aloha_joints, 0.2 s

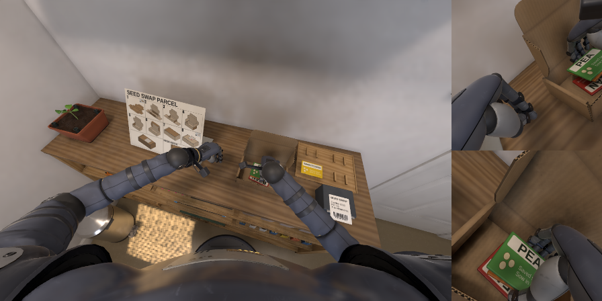R joints 4 23 -35 110 -8 -79 55, 454 -169 879, -2 -2 -100, 97 -26 -2, 68, tips 15 5 124, 21 87 125, 4 87 126, -12 87 121, -27 83 109. L joints 32 38 -64 106 32 -36 28, 481 29 937, 8 -29 -95, -76 60 -25, 0, tips 12 -50 121, 21 -47 124, 5 -53 125, -13 -50 121, -28 -53 109. Torso joints 848. Base. Head 0 56. Camera 122 0 1547, 56 0 -83, 0 -100 0
[0.553, 0.667, -1.112, 1.850, 0.562, -0.628, 0.496, 0.00, 0.012, -0.050, 0.121, 0.021, -0.047, 0.124, 0.005, -0.053, 0.125, -0.013, -0.050, 0.121, -0.028, -0.053, 0.109, 0.076, 0.405, -0.606, 1.925, -0.141, -1.380, 0.952, 0.70, 0.015, 0.005, 0.124, 0.021, 0.087, 0.125, 0.004, 0.087, 0.126, -0.012, 0.087, 0.121, -0.027, 0.083, 0.109, 0.848, 0.000, 0.000, 0.000, 0.001, 0.976]

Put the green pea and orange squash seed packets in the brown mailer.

[0.554, 0.667, -1.112, 1.850, 0.563, -0.627, 0.496, 0.00, 0.021, -0.079, 0.102, 0.019, -0.028, 0.114, 0.005, -0.041, 0.119, -0.013, -0.051, 0.122, -0.028, -0.054, 0.109, 0.066, 0.399, -0.611, 1.885, -0.158, -1.334, 0.964, 0.55, 0.014, 0.018, 0.124, 0.021, 0.080, 0.125, 0.004, 0.083, 0.125, -0.012, 0.084, 0.121, -0.027, 0.083, 0.109, 0.848, 0.000, 0.000, 0.000, 0.002, 0.976]
